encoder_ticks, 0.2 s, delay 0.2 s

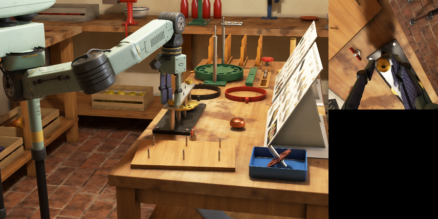R joints 17 102 -73 105 -73 103 -164, 591 282 117, 0 0 -100, -97 23 0, 37. Torso joints 588. Base. Camera 1512 -1152 603, -53 80 -29, 84 55 -1
2239,3211,1218,3243,1215,3216,178,37,588,0,0,2048

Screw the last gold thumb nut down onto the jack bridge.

2239,3211,1218,3244,1215,3216,178,0,588,0,0,2048
